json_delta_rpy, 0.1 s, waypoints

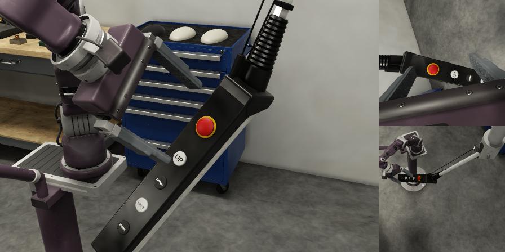R 455 -231 406, 44 55 -71, -12 -75 -65, 110. Camera 656 -703 653, -32 83 -45, 94 35 -1

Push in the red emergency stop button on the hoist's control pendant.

{"done": true}
